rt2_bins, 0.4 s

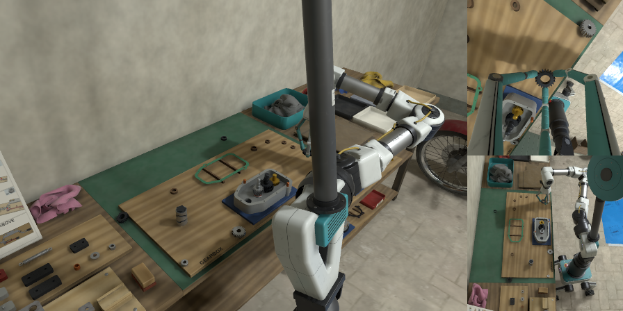R 308 -488 113, -1 -1 -100, -99 17 1, 37, tips 0 -25 198, 22 13 199, -22 13 199. Base. Camera -138 632 872, 48 -67 -56, -80 -60 3

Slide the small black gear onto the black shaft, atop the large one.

0 135 168 141 129 128 131 222 128 128 128 128 128 128 128 129 128 128 128 128
